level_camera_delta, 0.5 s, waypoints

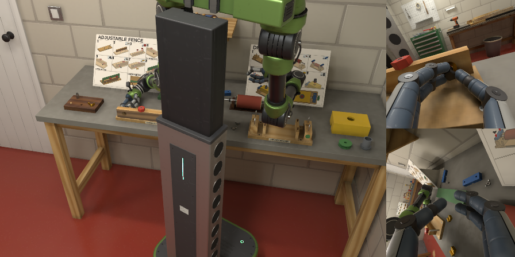R 287 907 1688, -70 40 59, 59 79 17, 11, tips 0 -15 145, 12 14 147, -12 14 146. L -348 1056 1624, -16 7 -98, -91 39 18, 9, tips 0 15 145, 12 -10 145, -12 -12 147. Base. Camera 1102, 0 59 81, 100 1 0

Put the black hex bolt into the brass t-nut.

R500500500500500500501t500501500i500501500m500500500 L500500500501500502530t500518500i500481501m500482500 B500500500
